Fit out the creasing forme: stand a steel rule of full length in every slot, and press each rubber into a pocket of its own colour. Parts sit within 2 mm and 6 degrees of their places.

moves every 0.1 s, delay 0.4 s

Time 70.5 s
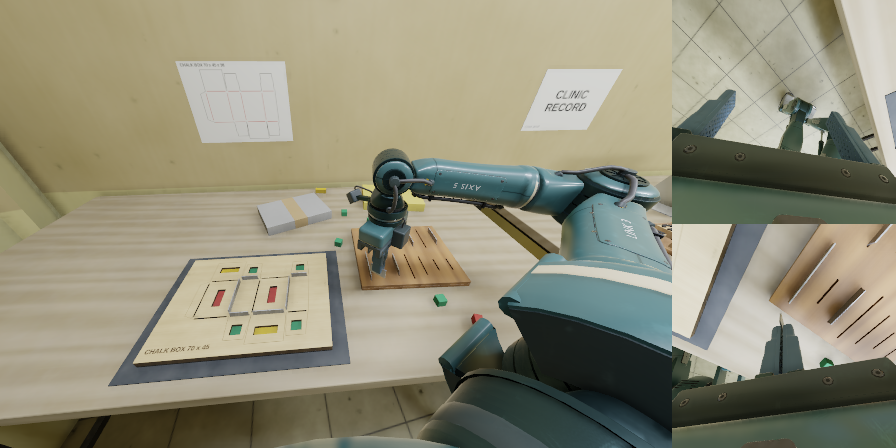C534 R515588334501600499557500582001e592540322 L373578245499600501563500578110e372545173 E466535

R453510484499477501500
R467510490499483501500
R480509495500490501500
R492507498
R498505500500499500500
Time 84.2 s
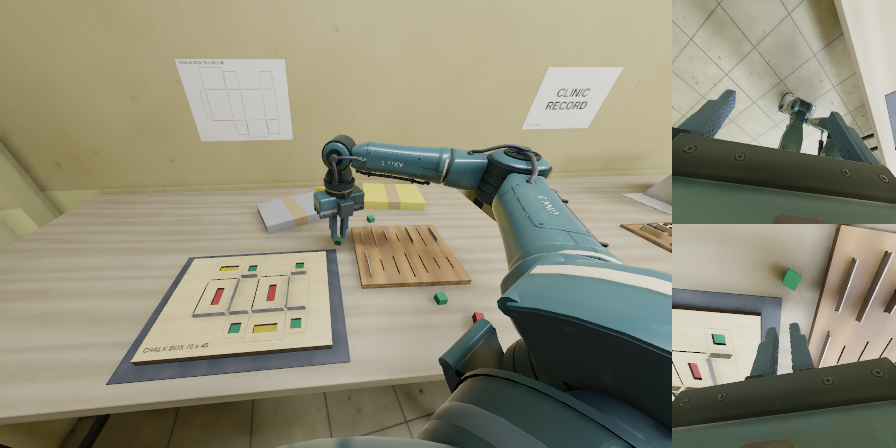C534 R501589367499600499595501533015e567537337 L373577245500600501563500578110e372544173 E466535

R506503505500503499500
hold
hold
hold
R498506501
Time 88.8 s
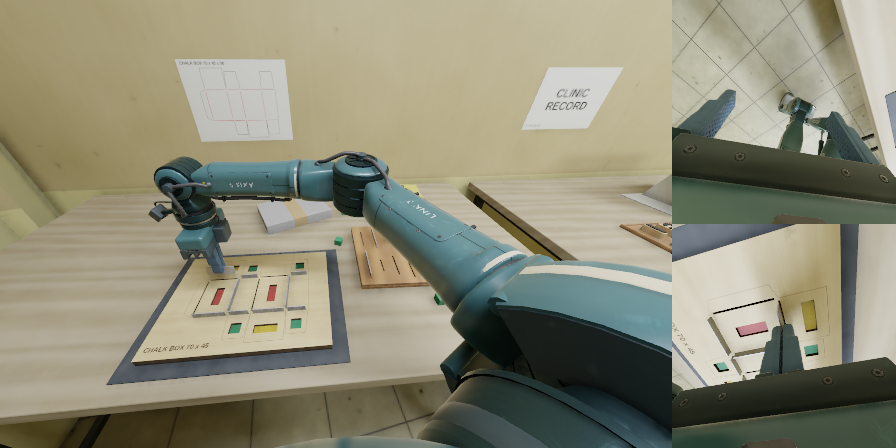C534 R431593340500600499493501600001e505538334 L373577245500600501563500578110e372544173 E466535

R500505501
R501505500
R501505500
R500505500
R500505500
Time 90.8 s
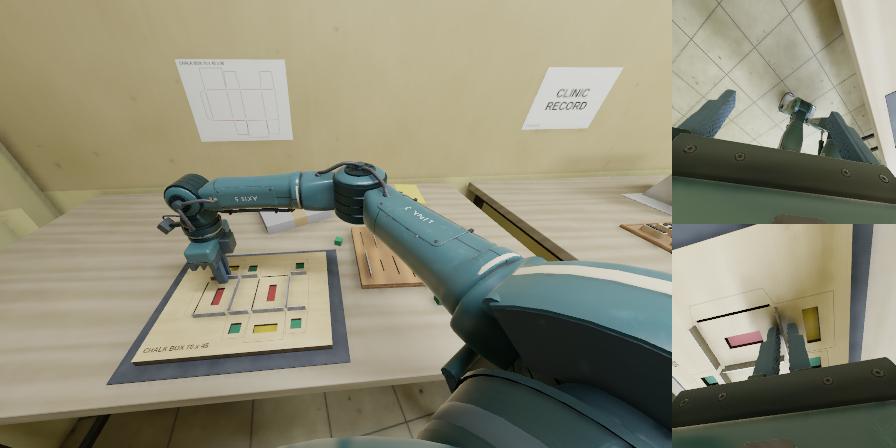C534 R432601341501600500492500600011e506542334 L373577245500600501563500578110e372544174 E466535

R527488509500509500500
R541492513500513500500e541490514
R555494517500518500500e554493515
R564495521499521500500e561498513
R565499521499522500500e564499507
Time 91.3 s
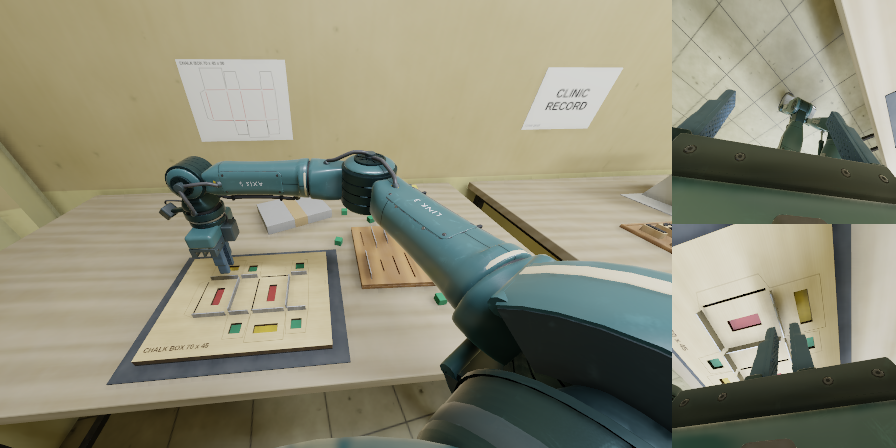C534 R436592342500600500497500600015e509538336 L373577245500600501563500578110e372544173 E466535

R564501520500522499500e560501502
R563500519500522499500e557503497
R563498519500522500500e557500492
R564499518499521500500
R565498520499521499500
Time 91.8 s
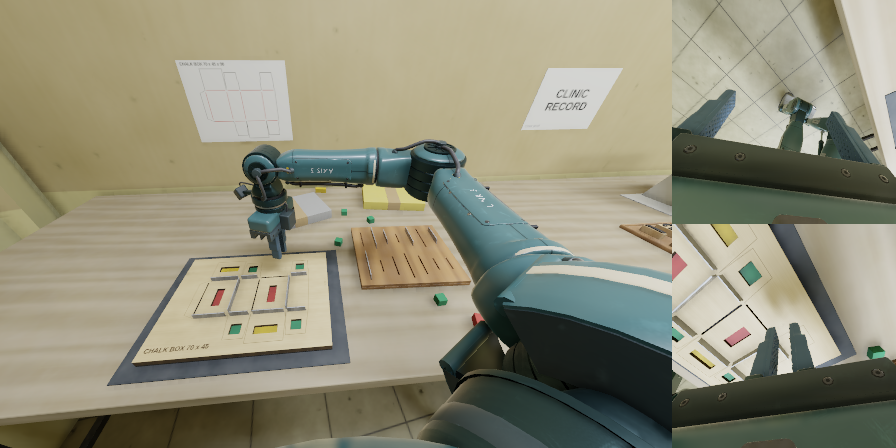C534 R466590351500600500532500595015e537536342 L373577245500600501563500578110e372544173 E466535

R565501520500522499500
R565503519500522499500
R565502518500522499500
R567501520500522500500
R566501520500521500500
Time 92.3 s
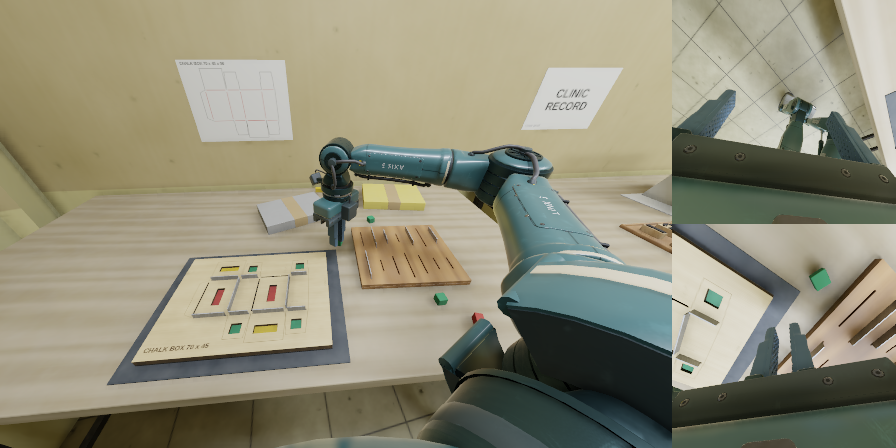C534 R500590361500600500567500575015e568537337 L373577245500600501563500578110e372544173 E466535

R565502520500521500500
R563502520500522499500
R562501519500521499500
R557503518500519499500
R547504514500516500500
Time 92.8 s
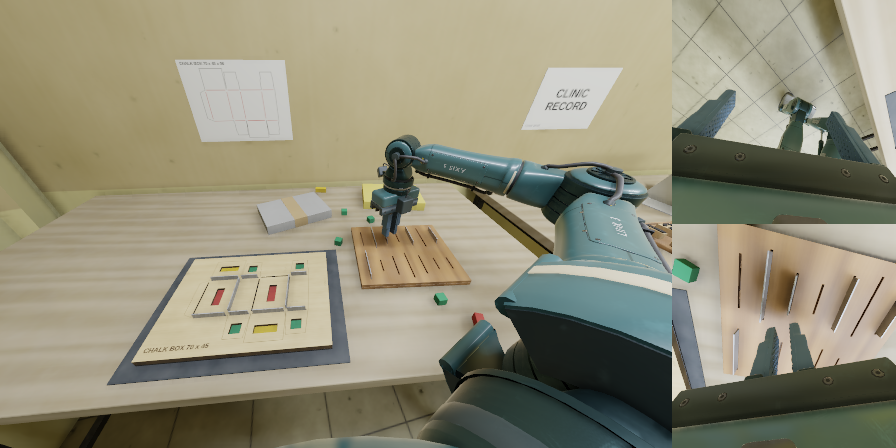C534 R535591371499600500591501542015e590540324 L373577245500600501563500578110e372544173 E466535

R532505510500512500500
R519505506500507499500
R510503503
hold
hold
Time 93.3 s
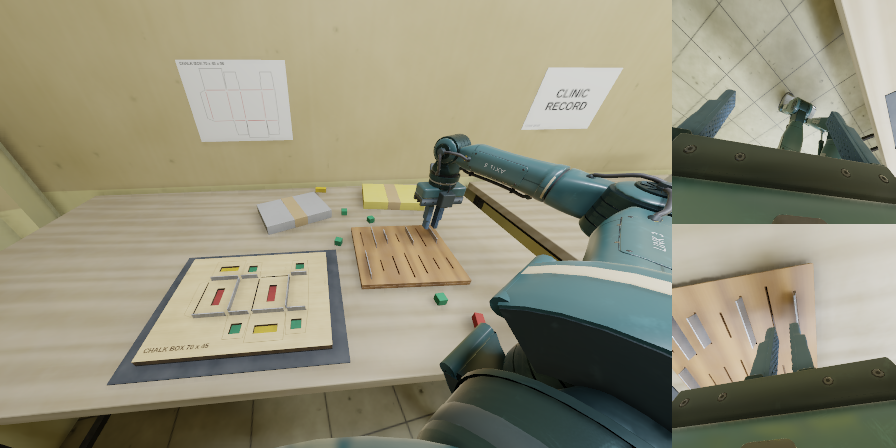C534 R564592380499600499600501509015e599542315 L373577245500600501563500578110e372544173 E466535

hold
R499505501
R499509501
R500512500
R500512499
R499510499
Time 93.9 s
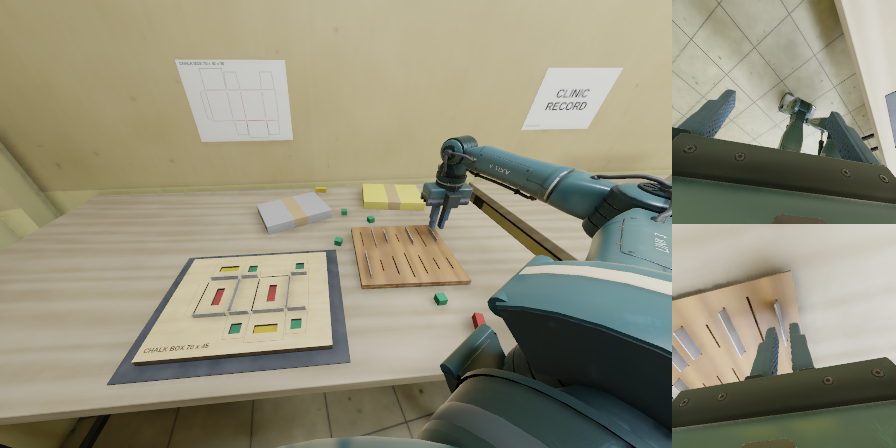C534 R568593381500600499600500505015e600542314 L373577245500600501563500578110e372544173 E466535

R499507499500500501485
hold
R500501500
hold
R500498500
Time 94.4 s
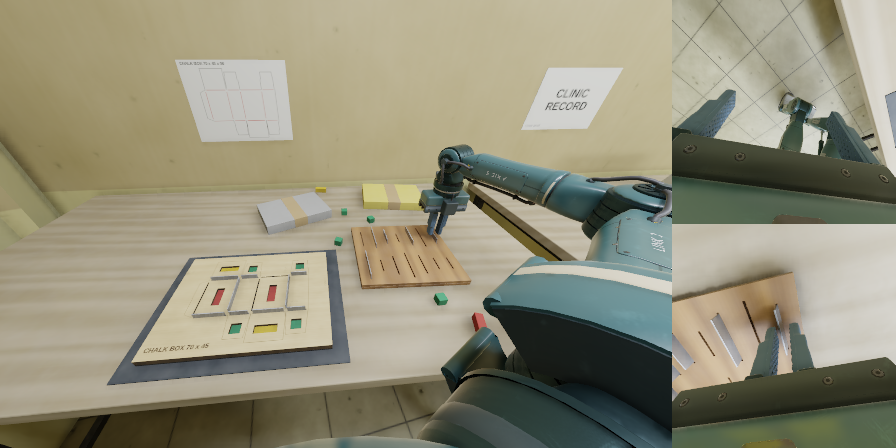C534 R568599381500600499600500505015e600542314 L373577245500600501563500578110e372544173 E466535

R501489500
R500479500
R494476498501497500500
R485480496500494500500
R472485491500488499500
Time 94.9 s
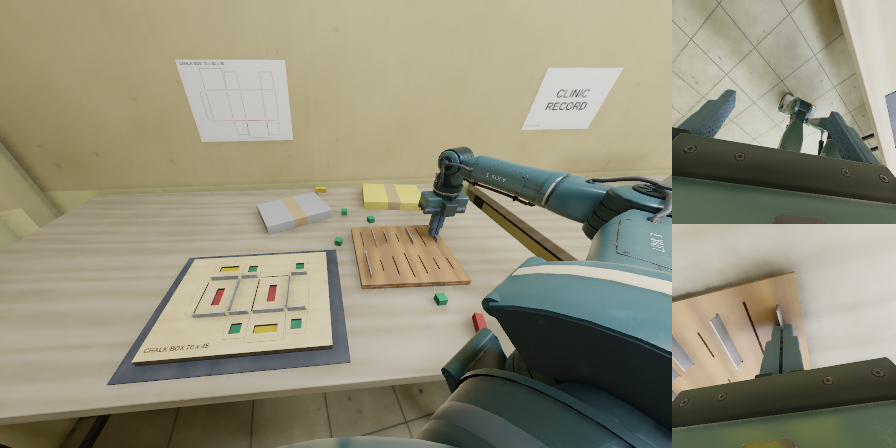C534 R567599381499600499600501505001e600542314 L373577245500600501563500578110e372544173 E466535

R460490486500483500500
R450494481500478500500
R442497477500475500500e486494514 Le499500500
R436499476500473500500e480492518
R434499478500473500500
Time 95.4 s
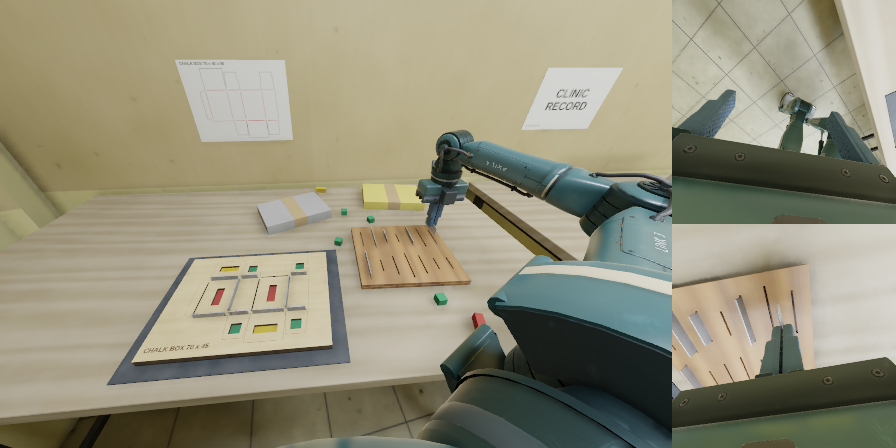C534 R561589379500600500599500514001e599542315 L373577245499600501563500578110e372544173 E466535

R434499476499472500500
R436499475499473501500
R437500477499473501500
R437500479500473500500e458494523
R436500478500473500500e451493522
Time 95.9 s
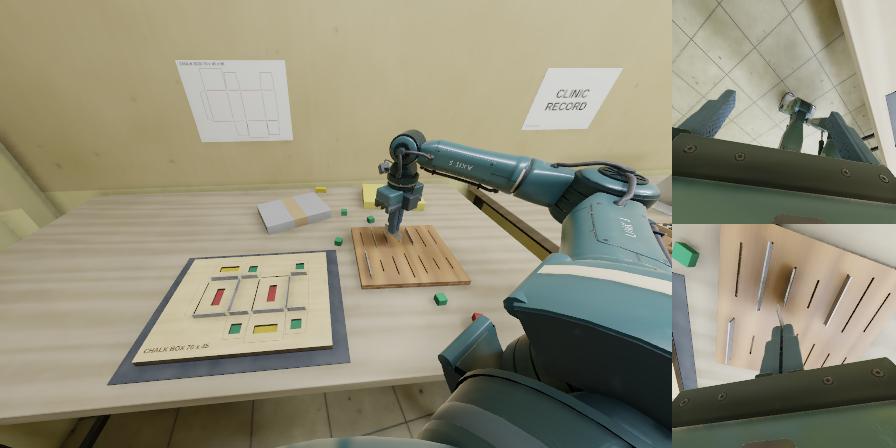C534 R530588368501600500582499557001e590539324 L373577245499600501563500578110e372545174 E466535

R436499477500473501500e450493518
R435501477500473501500
R437504479500474500500
R445508480500476500500
R454512482500480501500
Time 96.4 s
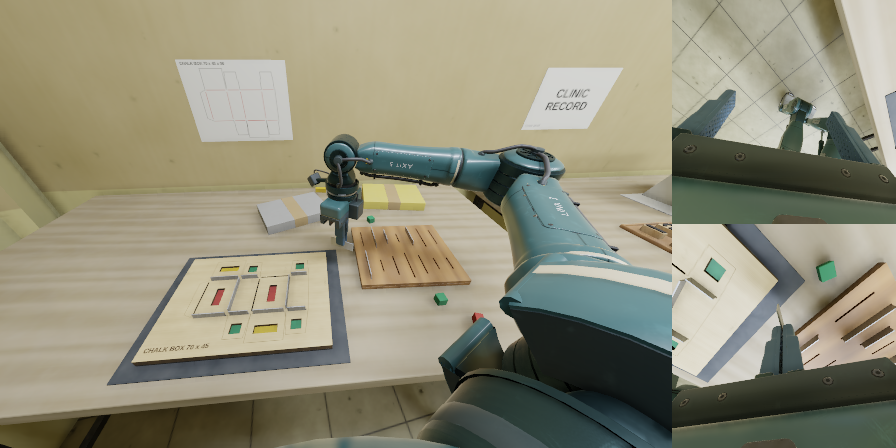C534 R497587356501600500544500590001e568537337 L373577245499600501563500578110e372545174 E466535

R467511487500486501500
R479508492500491501500
R491505497
R498504499
hold
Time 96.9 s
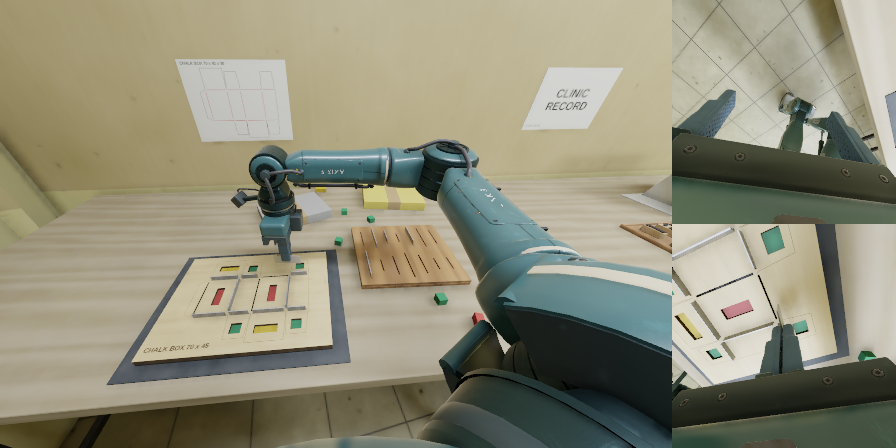C534 R466590345501600500500500600001e540536342 L373577245499600501563500578110e372545174 E466535

R501501500500500500500
hold
hold
hold
hold
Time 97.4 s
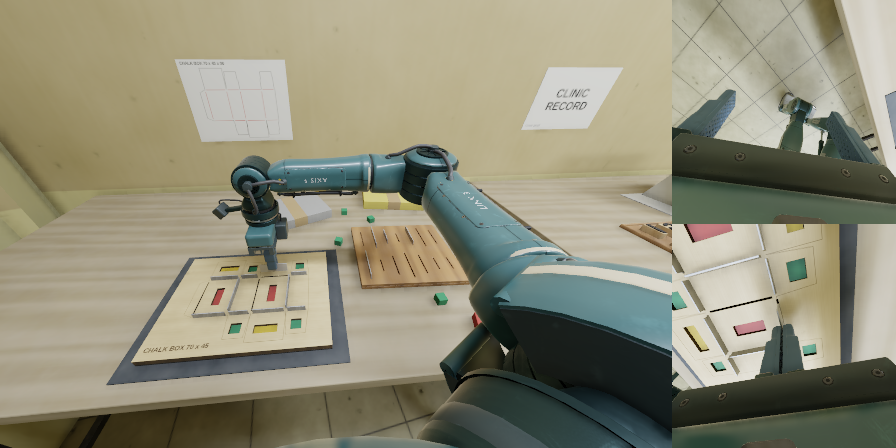C534 R460593343500600500492500600001e535538342 L373577245499600501563500578110e372545174 E466535

R499501499
R499503498
R499505498
R499505499
R499505500
R500505500
R500505500
R500505501
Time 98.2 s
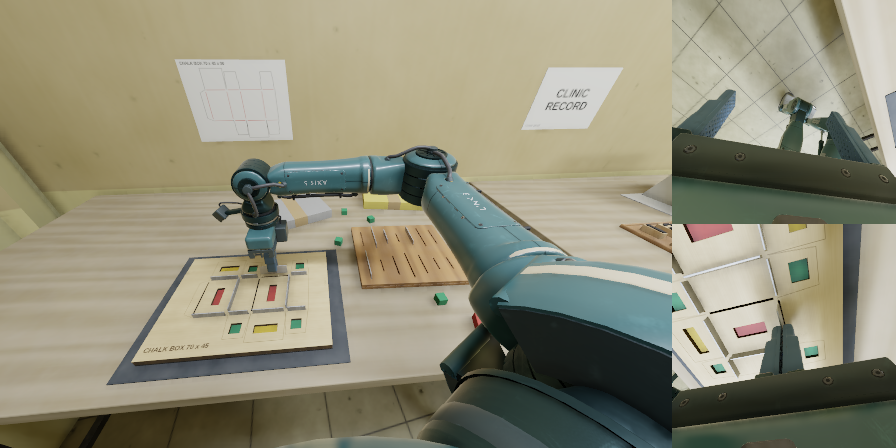C534 R460595342500600500492500600001e535538342 L373577245500600501563500578110e372545174 E466535

R500505501
R500505501
R500506501
R500506501
R500506501
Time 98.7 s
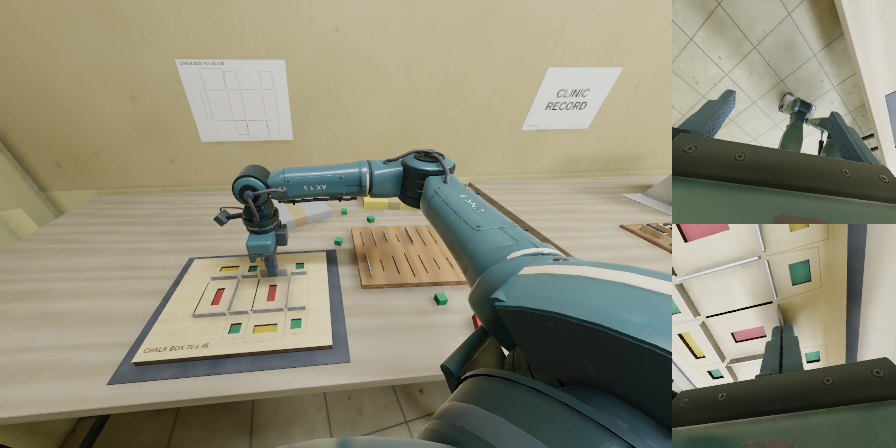C534 R460597343500600500492500600001e534539342 L373577245500600501563500578110e372545174 E466535

R500505501
hold
hold
R500500500
hold
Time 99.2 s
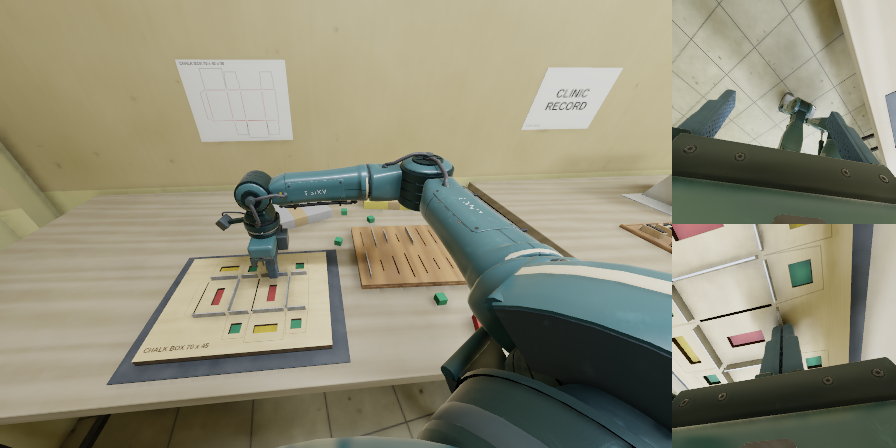C534 R460600343500600500492500600001e534541342 L373577245499600501563500578110e372545174 E466535

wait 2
R500500501500500500514
R500500501500500500510
R500500500
hold
R500497500
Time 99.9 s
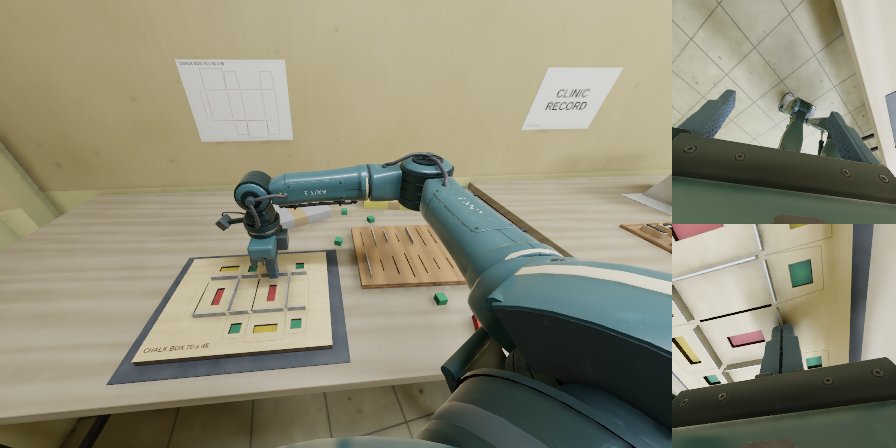C534 R460600343500600500492500600001e534541342 L373577245500600501563500578110e372545174 E466535

R501488501
R503481502500502500504
R507481504500505500500
R514484508500510500500
R524489515500518500500
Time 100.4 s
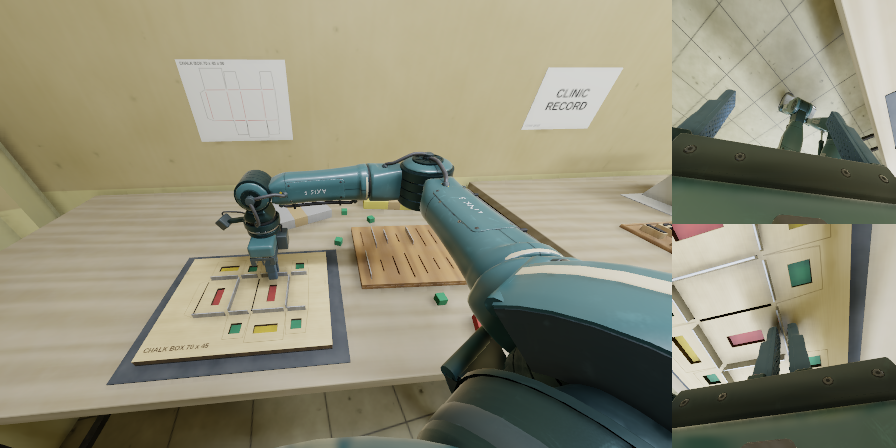C534 R460599343501600500492500600011e534541342 L373577245500600501563500578110e372545174 E466535

R535494520500525500500
R542498525500531500500
R547501528499535500500
R550502530499537500500
R552502530500537500500
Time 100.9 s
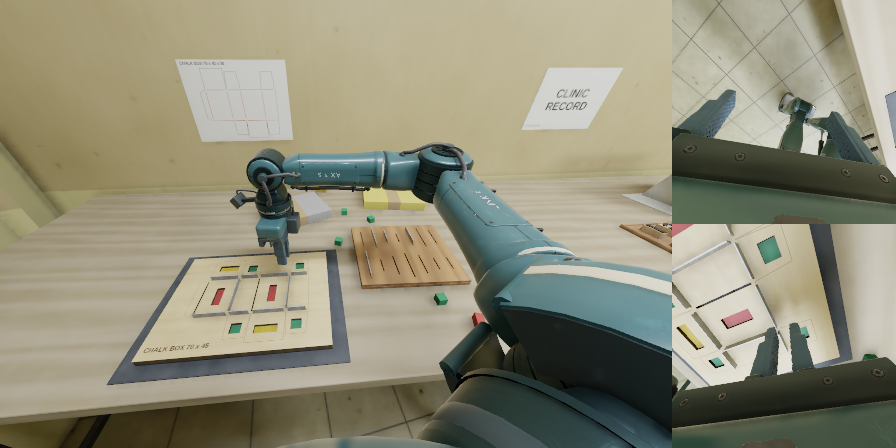C534 R468591348500600500513500599015e541537342 L373577245500600501563500578110e372545174 E466535

R553500530500536499500e538498488
R553499530500536499500
R550499529500536500500
R547500527500534500500
R542502524500530499500
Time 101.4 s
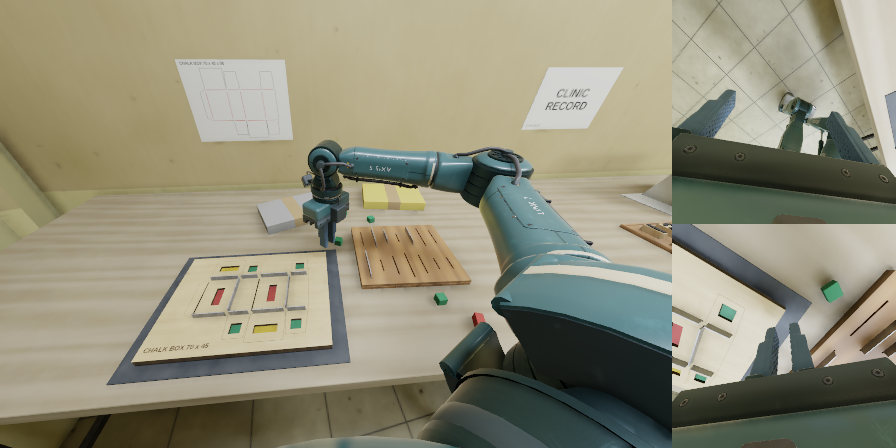C534 R494591362499600499571501571015e563538339 L373577245500600501563500578110e372545174 E466535

R534502519500524499500
R524503513500517499500
R514503508501510500500
hold
hold
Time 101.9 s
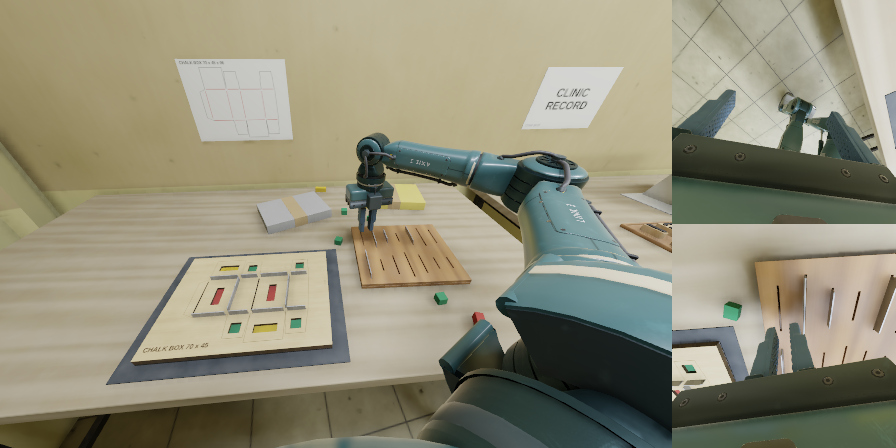C534 R518591376499600499599501517015e578539332 L373577245500600501563500578110e372545174 E466535

R500500500
hold
R500502500
R500506498
R500511498
R500513499
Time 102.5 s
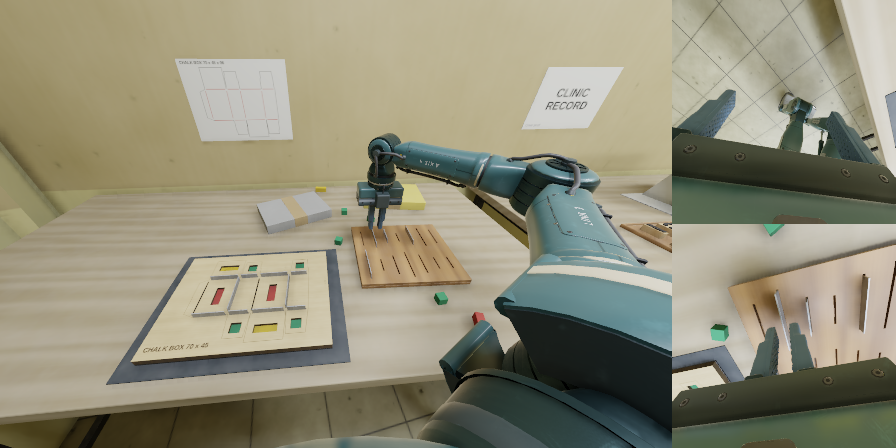C534 R523592379499600500600501504015e581539331 L373577245500600501563500578110e372545174 E466535

R500513500
R500510500
R499507500500500500485
hold
hold
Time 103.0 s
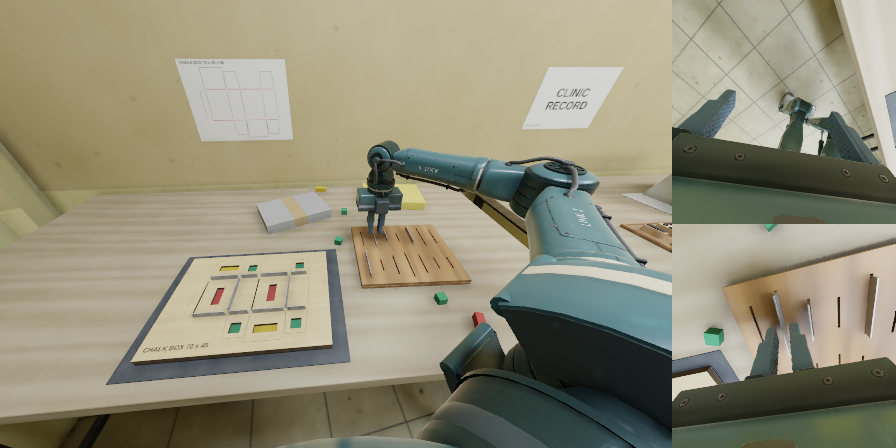C534 R523596379499600500600501505015e581540330 L373577245500600501563500578110e372545174 E466535

hold
R500495500
R500485500
R498477498
R493477494
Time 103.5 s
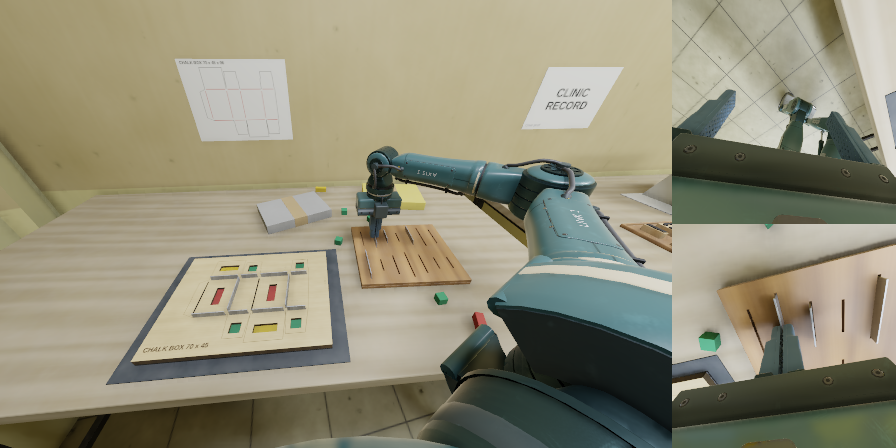C534 R523599379500600500600500504001e581541331 L373577245500600501563500578110e372545174 E466535

R484481488e493491504
R472485480
R460490472
R452496466499499499500
R446498461
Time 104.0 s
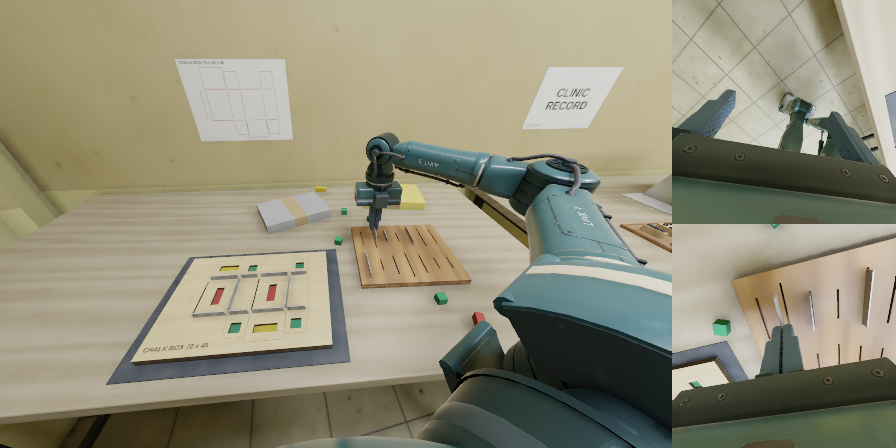C534 R521590377499600500600501504001e581540331 L373577245499600501563500578110e372545174 E466535

R445498458e467493513
R445498458500499501500
R445498460
R445500462
R443502461
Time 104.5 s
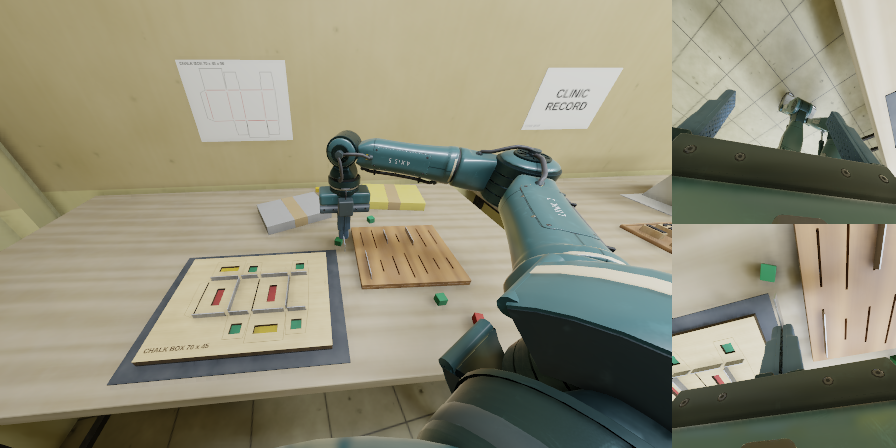C534 R497587360500600499600500505001e570537336 L373577245499600501563500578110e372545174 E466535

R445504463500499500500
R451509466
R461511474
R473510483
R484507491
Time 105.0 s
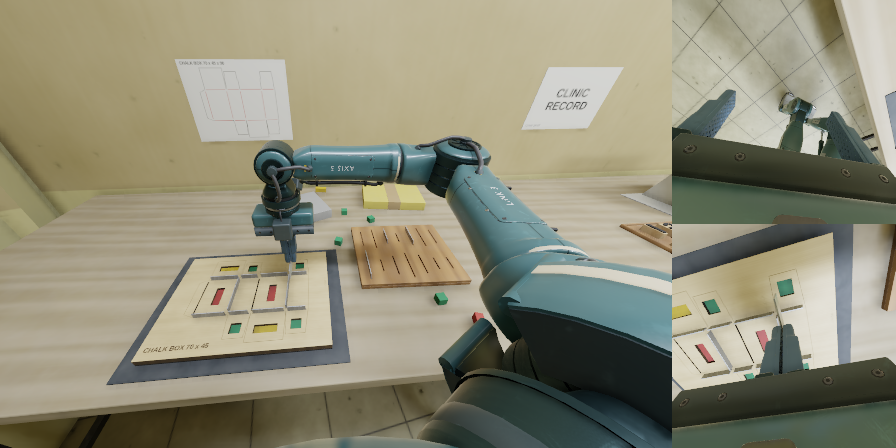C534 R468587339500600500600500506001e546534342 L373577245499600501563500578110e372545174 E466535

R493506497e494500499
R499505500e500499500
hold
R500501500
hold
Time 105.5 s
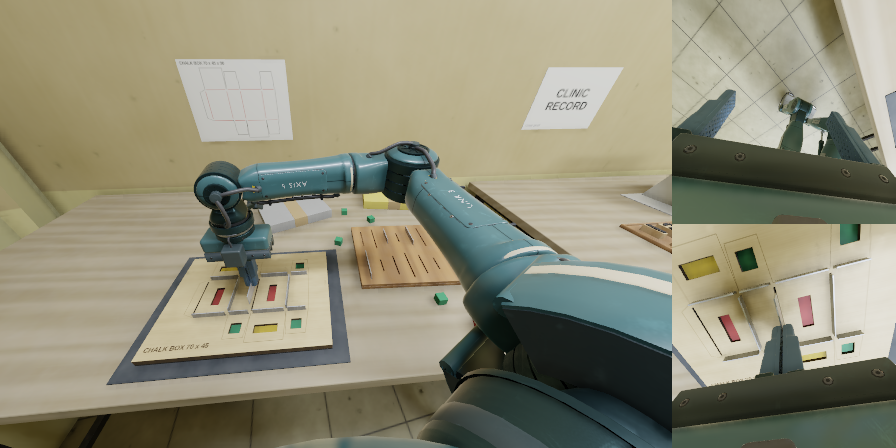C534 R452591329500600500600500507001e526536341 L373577245499600501563500578110e372545174 E466535

hold
R500501501
R500503501
R500505501
R500505501500499500500
R500505501
R500505500
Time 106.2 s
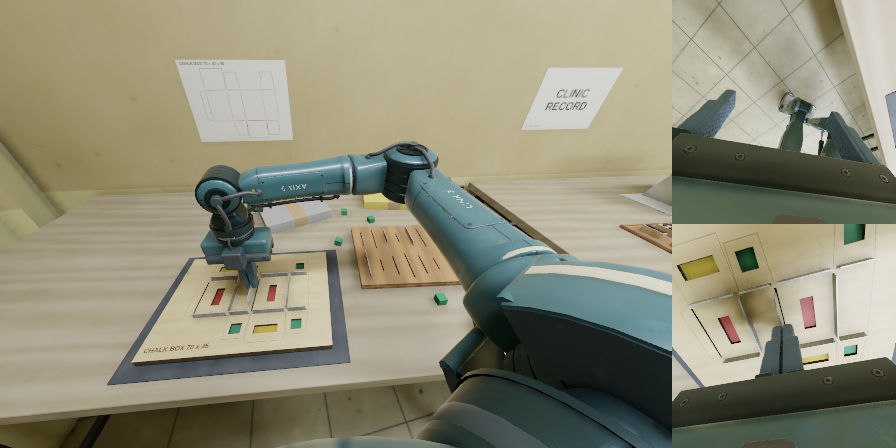C534 R452593329500600500600500507001e526536341 L373577245500600501563500578110e372545174 E466535

R500506500
R499506500
R499506500
R500505500
R500505500
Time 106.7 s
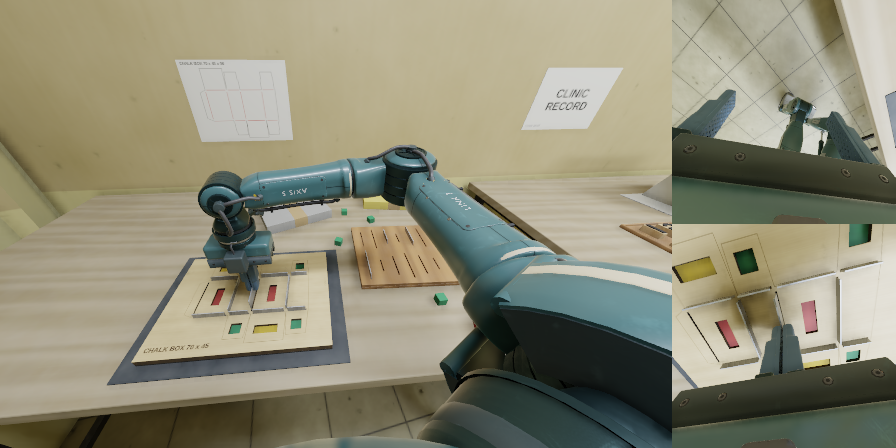C534 R452595329500600500600500508001e526537341 L373577245500600501563500578110e372545174 E466535

R500505501
R500505501
R500505501
R500505501
hold
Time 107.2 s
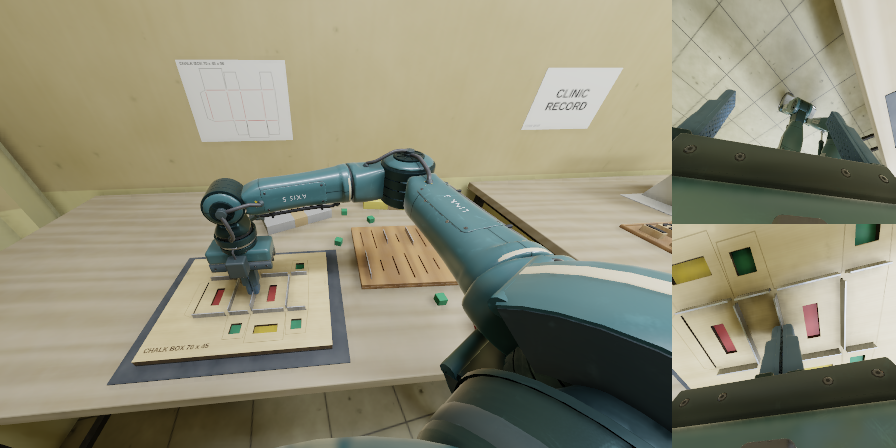C534 R451598329500600500600500508001e526539341 L373577245500600501563500578110e372545174 E466535

hold
R500500500
hold
hold
hold
R500500501500500500514
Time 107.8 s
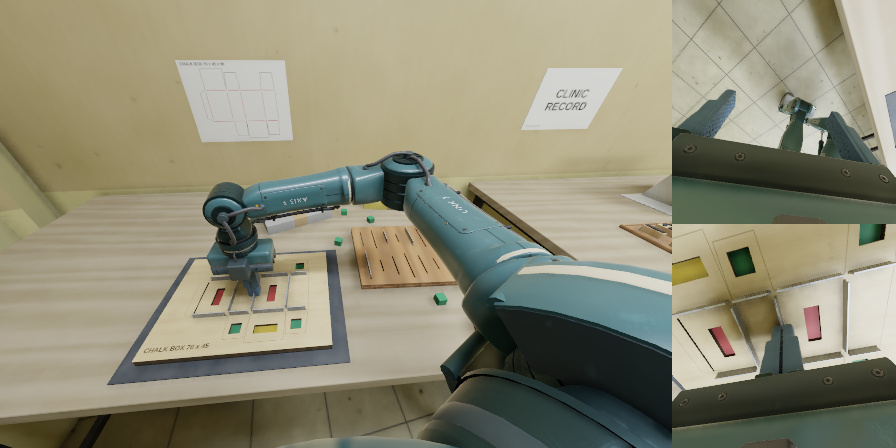C534 R451600329500600499600500508001e526540341 L373577245499600501563500578110e372545174 E466535

R500500501500500500510
hold
hold
R500499499
R499492499
R500484500500500500504
